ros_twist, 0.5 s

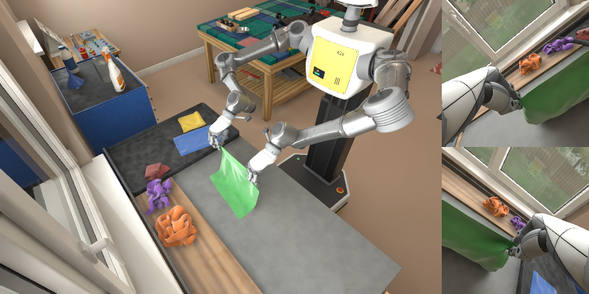R 699 -115 201, 12 0 -99, 99 1 12, 0, tips 17 44 135, 27 55 136, 6 52 136, -11 51 132. L 698 130 201, 13 0 -99, -99 -1 -13, 0, tips 17 -43 135, 26 -52 135, 7 -50 135, -11 -51 132. Base. Camera 1138 607 1061, -37 -59 -72, -81 59 -7

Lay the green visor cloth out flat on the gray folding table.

right_twist: {linear: {x: -0.086, y: -0.002, z: -0.076}, angular: {x: 0.00, y: -0.15, z: 0.00}}
right_gripper: {position: 0.000}
right_thumb: {thumb_x: 0.000, thumb_y: 0.000, thumb_z: 0.000}
right_index: {index_x: 0.000, index_y: 0.000, index_z: 0.000}
right_middle: {middle_x: 0.000, middle_y: 0.000, middle_z: 0.000}
right_ring: {ring_x: 0.000, ring_y: 0.000, ring_z: 0.000}
left_twist: {linear: {x: -0.089, y: -0.003, z: -0.079}, angular: {x: 0.00, y: -0.16, z: 0.00}}
left_gripper: {position: 0.000}
left_thumb: {thumb_x: 0.000, thumb_y: 0.000, thumb_z: 0.000}
left_index: {index_x: 0.000, index_y: 0.000, index_z: 0.000}
left_middle: {middle_x: 0.000, middle_y: 0.000, middle_z: 0.000}
left_ring: {ring_x: 0.000, ring_y: 0.000, ring_z: 0.000}
cmd_vel: {linear: {x: 0.000, y: 0.000}, angular: {z: 0.000}}
